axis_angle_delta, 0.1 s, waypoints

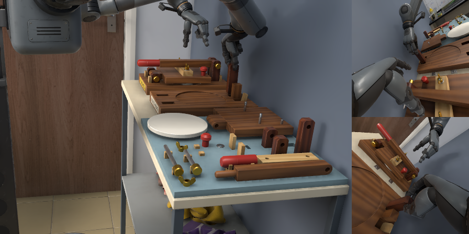R 673 -2 950, 25 -2 -97, 18 98 3, 17, tips 17 28 123, 25 62 125, 6 62 125, -14 43 57. L 652 233 979, 8 -19 -98, -39 90 -21, 71, tips 17 13 122, 29 -106 124, 6 -44 75, -13 -40 67. Base. Camera -91 -1167 1246, 41 85 -34, 91 -41 6

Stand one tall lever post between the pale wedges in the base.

right position: 0.5 -0.2 -0.2; rotation: -0.19 0.81 0.55 0.9; gripper: 0.3; thumb: 0.2 1.5 -0.4; index: -0.1 -0.8 -0.2; middle: 0.0 -0.7 -0.3; ring: 0.0 -0.1 0.0
left position: 0.0 0.1 0.0; rotation: 0.09 0.46 0.88 0.6; gripper: 7.1; thumb: 0.0 0.0 0.0; index: 0.0 0.0 0.0; middle: 0.0 0.0 0.0; ring: 0.0 0.0 0.0
base: 0.0 0.0 0.0
